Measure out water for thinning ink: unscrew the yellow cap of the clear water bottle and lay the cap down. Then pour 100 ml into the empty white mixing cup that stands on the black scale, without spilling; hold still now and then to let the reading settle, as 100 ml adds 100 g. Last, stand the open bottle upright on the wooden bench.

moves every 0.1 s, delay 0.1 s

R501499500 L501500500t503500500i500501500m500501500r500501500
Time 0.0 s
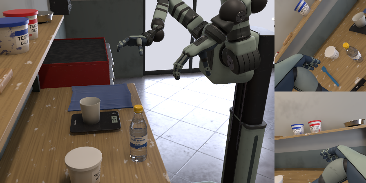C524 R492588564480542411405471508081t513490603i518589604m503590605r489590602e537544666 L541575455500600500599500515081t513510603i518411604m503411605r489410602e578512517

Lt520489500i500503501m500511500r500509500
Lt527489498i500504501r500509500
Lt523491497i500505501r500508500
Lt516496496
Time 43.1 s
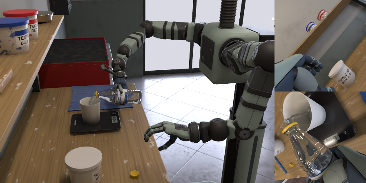C524 R481636544522501402487599498039t509512603i519564604m506562607r490567603e513581645 L514631449430571502571571498050t513492604i517430605m504429605r490429602e593560447

R501498502500500499500
hold
hold
hold
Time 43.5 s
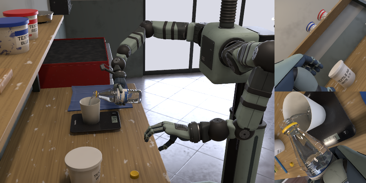C524 R481636544522500402489599498039t509512603i519564604m506562607r490567603e513581645 L514631449430571502571571498050t513492604i517430605m504429605r490429602e593560447

hold
hold
R502498501501500499500
hold
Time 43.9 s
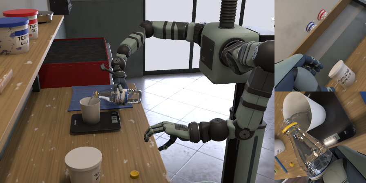C524 R481636544522500402489599498039t509512603i519564604m506562607r490567603e513581645 L514631449430571502571571498050t513492604i517430605m504429605r490429602e593560447

hold
R501498501
hold
hold
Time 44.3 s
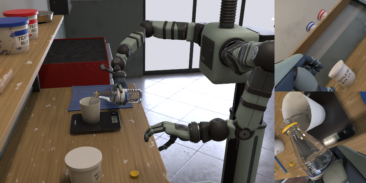C524 R481636544522501402489599498039t509512603i519564604m506562607r490567603e513581645 L514631449430571502571571498050t513492604i517430605m504429605r490429602e593560447

hold
hold
hold
hold
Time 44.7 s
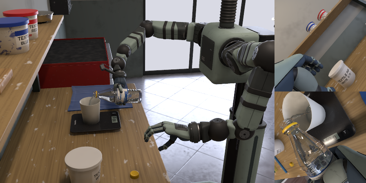C524 R481636544522501402489599498039t509512603i519564604m506562607r490567603e513581645 L514631449430571502571571498050t513492604i517430605m504429605r490429602e593560447

hold
hold
hold
hold
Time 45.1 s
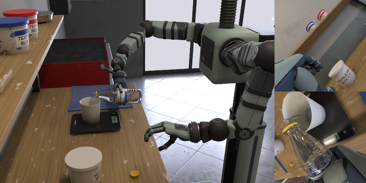C524 R481636544522501402489599498039t509512603i519564604m506562607r490567603e513581645 L514631449430571502571571498050t513492604i517430605m504429605r490429602e593560447

hold
hold
hold
hold
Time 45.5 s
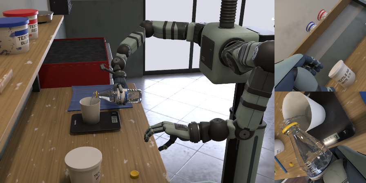C524 R481636544522501402489599498039t509512603i519564604m506562607r490567603e513581645 L514631449430571502571571498050t513492604i517430605m504429605r490429602e593560447

hold
hold
hold
hold
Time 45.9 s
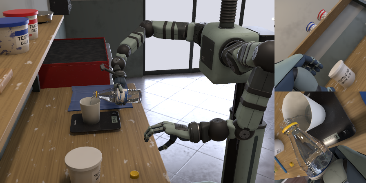C524 R481636544522501402489599498039t509512603i519564604m506562607r490567603e513581645 L514631449430571502571571498050t513492604i517430605m504429605r490429602e593560447

hold
hold
hold
R501499501
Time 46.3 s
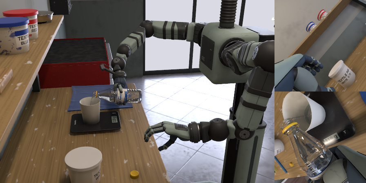C524 R481636544522501402489599498039t509512603i519564604m506562607r490567603e513581645 L514631449430571502571571498050t513492604i517430605m504429605r490429602e593560447

hold
hold
hold
hold
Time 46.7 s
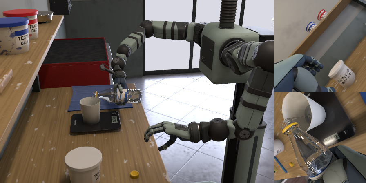C524 R481636544522501402489599498039t509512603i519564604m506562607r490567603e513581645 L514631449430571502571571498050t513492604i517430605m504429605r490429602e593560447

hold
hold
hold
hold
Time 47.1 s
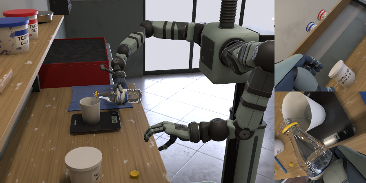C524 R481636544522501402489599498039t509512603i519564604m506562607r490567603e513581645 L514631449430571502571571498050t513492604i517430605m504429605r490429602e593560447

hold
R501500502500500502500
R501503502499500505500
R501505501499500506500
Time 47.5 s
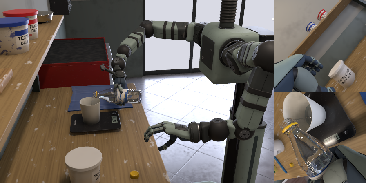C524 R481636544522501402487599498039t509512603i519564604m506562607r490567603e513581645 L514631449430571502571571498050t513492604i517430605m504429605r490429602e593560447

R501504501499500506500
hold
hold
hold
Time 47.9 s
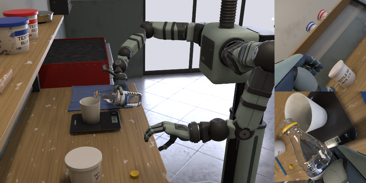C524 R481638544522501402481598496039t509512603i519564604m506562607r490567603e513582646 L514631449430571502571571498050t513492604i517430605m504429605r490429602e593560447

hold
hold
hold
hold
